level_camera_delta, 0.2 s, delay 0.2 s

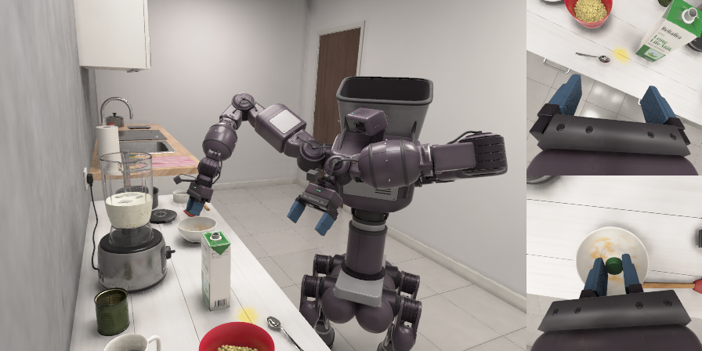R -250 478 1249, -31 92 -25, -64 0 77, 26. L 129 354 867, -52 75 -42, -62 1 78, 94. Camera 1398, 1 26 97, 100 -4 0

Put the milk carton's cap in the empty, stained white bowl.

R505524495500500500474 L500501500
